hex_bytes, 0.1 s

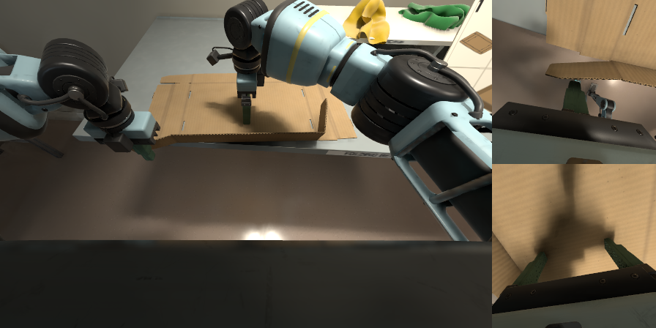R 2 372 417, 0 100 0, 1 0 100, 110. L -239 360 232, 0 100 0, 100 0 -1, 0. Base. Head 0 60. Camera 387, 0 87 50, 100 0 0

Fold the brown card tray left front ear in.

800800800800800800000800800800800800800FFF800800800800800
